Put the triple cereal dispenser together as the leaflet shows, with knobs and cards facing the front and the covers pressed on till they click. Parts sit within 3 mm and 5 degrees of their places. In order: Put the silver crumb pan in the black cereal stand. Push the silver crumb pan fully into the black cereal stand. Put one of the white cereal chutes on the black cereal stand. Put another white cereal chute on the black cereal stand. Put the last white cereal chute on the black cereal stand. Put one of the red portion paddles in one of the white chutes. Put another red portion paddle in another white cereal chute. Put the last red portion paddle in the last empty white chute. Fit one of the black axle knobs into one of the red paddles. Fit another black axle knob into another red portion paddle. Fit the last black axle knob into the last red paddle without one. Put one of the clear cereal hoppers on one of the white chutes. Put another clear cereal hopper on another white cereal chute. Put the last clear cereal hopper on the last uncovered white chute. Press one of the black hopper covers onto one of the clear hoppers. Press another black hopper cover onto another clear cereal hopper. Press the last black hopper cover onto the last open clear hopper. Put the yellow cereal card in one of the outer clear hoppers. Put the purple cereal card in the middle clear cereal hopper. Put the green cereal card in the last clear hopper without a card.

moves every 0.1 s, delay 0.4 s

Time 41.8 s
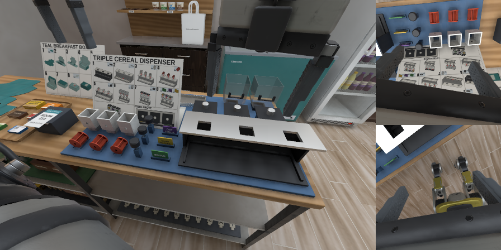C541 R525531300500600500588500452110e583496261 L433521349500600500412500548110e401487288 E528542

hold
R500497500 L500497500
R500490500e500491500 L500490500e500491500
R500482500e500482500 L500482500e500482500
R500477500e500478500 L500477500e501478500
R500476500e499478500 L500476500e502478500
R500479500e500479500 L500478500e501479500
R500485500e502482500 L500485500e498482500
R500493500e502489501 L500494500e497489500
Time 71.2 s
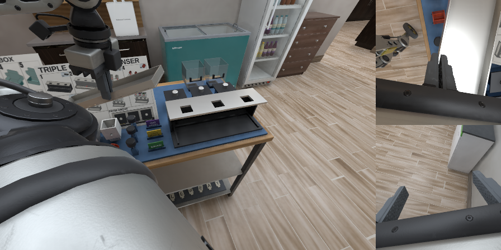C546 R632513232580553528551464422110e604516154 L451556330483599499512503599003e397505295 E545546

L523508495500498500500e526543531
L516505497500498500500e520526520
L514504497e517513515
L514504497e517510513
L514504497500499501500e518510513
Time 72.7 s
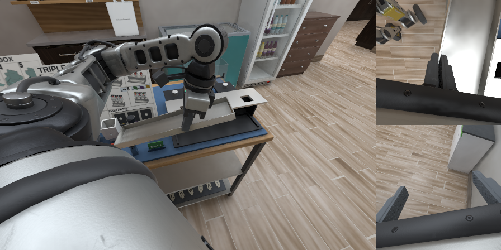C546 R632513232580553528551464422110e604516154 L502575318477597492496508600003e448539343 E545546

L545522503501496506500e550490492
L543523506501495506500e550503487
L541526509501495507500e547511483
L537528512501496507500e546514479
L533528515501496507500e542515476
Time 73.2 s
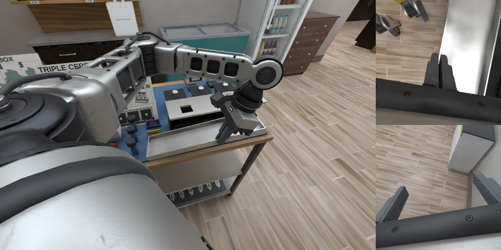C546 R632513232580553528551464422110e604516154 L528587316468594490488506599003e477533344 E545546

L524528516501497506500e534516477
L516527516501498505500e528516478
L510523514500498503500e520514482
L504520509500499502500e512512487
L500515506e505509493
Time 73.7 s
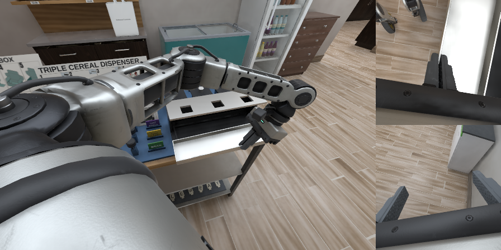C546 R632513232580553528551464422110e604516154 L548600320457590489480502598003e503539334 E545546

L499510503e503505496
L500505501
hold
L499500500
hold
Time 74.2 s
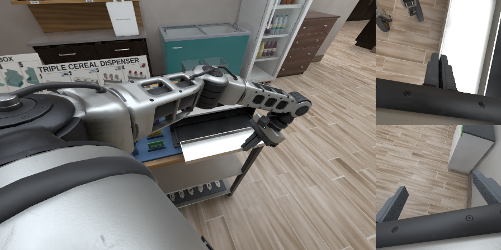C546 R632513232580553528551464422110e604516154 L555613328452587488476500597003e512545325 E545546

hold
L500499501
L499499504
L498499507500500501500
L497499512500499502500
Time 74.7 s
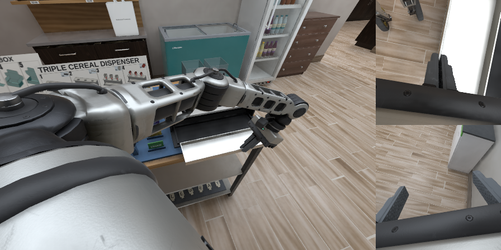C546 R632513232580553528551464422110e604516154 L555615328452587488476500597003e513546325 E545546

L496499517501499502500
L495499521
L494499523501500501500
L494499521
L496500517
